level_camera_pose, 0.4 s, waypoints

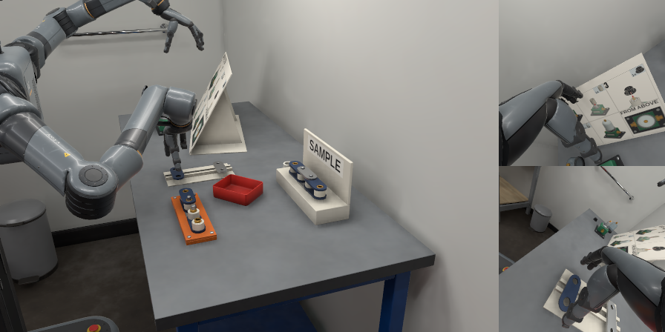R -227 497 1196, 0 100 2, -31 -2 95, 96, tips 17 -11 123, 29 104 124, 6 105 125, -13 40 67. L -229 239 1563, 1 100 0, -94 1 -34, 96, tips 17 13 122, 29 -106 123, 6 -107 125, -18 -107 121. Base. Camera 560, -1 40 92, 100 2 0
R443624549500600502469498595096t500500500i500500500m500500500r500500500 L443560641501600500406501466096t500500500i500500500m500500500r500500500 B500500500

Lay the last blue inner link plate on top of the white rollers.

R444627549500600503469497595095t500501500
